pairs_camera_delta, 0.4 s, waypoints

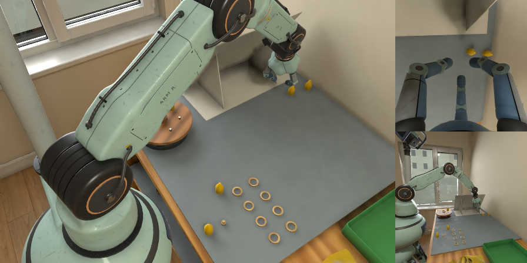R 288 -187 1087, 20 30 93, 98 -15 -16, 35, tips 0 -26 146, 22 13 147, -22 13 147. Base. Camera 844, -1 -65 -76

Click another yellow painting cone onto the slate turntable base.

position x=+54 y=+2 z=+61 rotation rx=+1.5 ry=+0.7 rz=+0.1 grip=+1 thumb thumb_x=+0 thumb_y=+1 thumb_z=+0 index index_x=+0 index_y=+0 index_z=-1 middle middle_x=+0 middle_y=+0 middle_z=+0 | base forward=+0 left=+0 turn_left=+0.0
